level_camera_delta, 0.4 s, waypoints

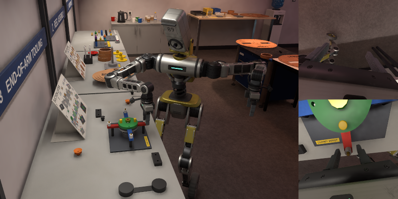R 0 780 1336, -1 100 0, -28 0 96, 48. L 599 690 1334, 0 100 0, -21 0 -98, 110. Base. Camera 877, 1 43 90, 100 -2 0

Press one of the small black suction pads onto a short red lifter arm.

R490465505500500500500 L500500500
